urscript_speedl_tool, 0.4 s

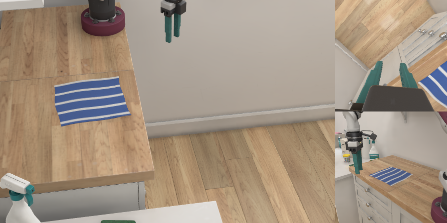R 20 969 1575, -1 100 1, -61 1 -79, 33. Camera 1966, 0 63 77, 100 0 0

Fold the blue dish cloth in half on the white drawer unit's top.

speedl(in_tool([-0.131, 0.161, 0.043, 0.06, -0.09, 0.27]), a=5)
rq_move(177)
